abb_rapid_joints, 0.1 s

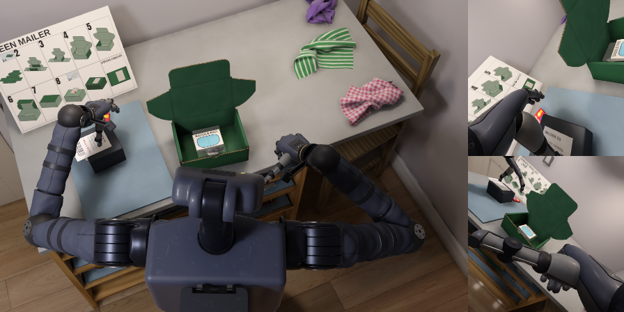R joints 24 54 -18 144 57 -82 24, 403 -174 977, 11 8 -99, 82 56 13, 17, tips 122 1 31, 20 37 110, 7 28 98, -5 28 97, -26 40 96. L joints 24 50 -7 104 56 -79 2, 549 364 926, 2 -1 -100, -96 27 -2, 96, tips 16 18 119, 21 -111 121, 4 -113 122, -13 -112 118, -28 -110 98. Torso joints 670. Base. Camera -381 -42 2307, 52 1 -86, 2 -100 0
T_ROB_R: MoveAbsJ [24.0,53.7,-17.7,143.7,57.2,-81.8,24.4], vmax, fine, tool0;
T_ROB_R: g_MoveTo 16.6;
T_ROB_R: Set_thumb [122.0,0.7,31.3];
T_ROB_R: Set_index [20.0,37.0,110.1];
T_ROB_R: Set_middle [7.1,27.8,98.4];
T_ROB_R: Set_ring [-4.7,28.0,96.9];
T_ROB_R: Set_little [-26.0,40.3,96.4];
T_ROB_L: MoveAbsJ [24.5,50.1,-6.7,104.3,56.2,-79.2,1.5], vmax, fine, tool0;
T_ROB_L: g_MoveTo 96.0;
T_ROB_L: Set_thumb [15.6,17.8,119.4];
T_ROB_L: Set_index [20.6,-111.3,121.2];
T_ROB_L: Set_middle [3.8,-112.6,122.4];
T_ROB_L: Set_ring [-12.9,-112.3,118.3];
T_ROB_L: Set_little [-28.5,-110.0,98.3];
Set_torso [670.0];
Set_base [0.0,0.0,0.0];

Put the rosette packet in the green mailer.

T_ROB_R: g_MoveTo 16.7;
T_ROB_R: Set_thumb [121.9,0.5,31.2];
T_ROB_R: Set_middle [7.0,27.8,98.4];
T_ROB_R: Set_ring [-4.3,28.1,97.2];
T_ROB_R: Set_little [-26.6,38.6,95.4];
T_ROB_L: MoveAbsJ [31.6,47.0,-10.4,95.4,49.0,-78.5,5.4], vmax, fine, tool0;
T_ROB_L: Set_thumb [15.6,18.0,119.3];
T_ROB_L: Set_index [20.6,-111.4,121.1];
T_ROB_L: Set_middle [3.8,-112.7,122.3];
T_ROB_L: Set_ring [-12.9,-112.8,118.3];
